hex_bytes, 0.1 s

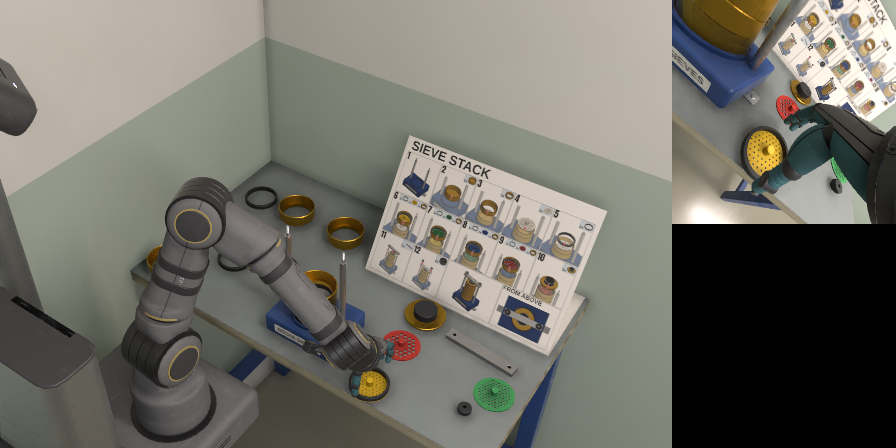R 76 1171 940, 0 100 0, 56 0 83, 81, tips 13 -10 103, 18 89 104, 3 89 105. Base. Camera 1207, 1 65 76, 100 -1 0

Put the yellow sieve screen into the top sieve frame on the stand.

8008008008008008002A38008107FC8008008008007E47FA800800800
